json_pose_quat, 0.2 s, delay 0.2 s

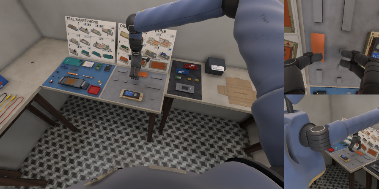R 800 -13 856, 0 1 -100, -95 31 1, 47, tips 0 -36 158, 15 34 160, -15 34 160. Base. Head -4 54. Camera 131 -8 1540, 58 -3 -81, -6 -100 0
{"arm": {"position": [0.800, -0.013, 0.856], "rotation": [0.000, -0.587, 0.810, 0.003], "gripper": 0.047, "thumb": [0.000, -0.036, 0.158], "index": [0.015, 0.034, 0.160], "middle": [-0.015, 0.034, 0.160]}, "base": [0.000, 0.000, 0.000], "head": [-0.063, 0.946]}

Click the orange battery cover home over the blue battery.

{"arm": {"position": [0.847, -0.034, 0.840], "rotation": [0.003, -0.586, 0.811, 0.000], "gripper": 0.048, "index": [0.015, 0.035, 0.160], "middle": [-0.015, 0.035, 0.160]}}
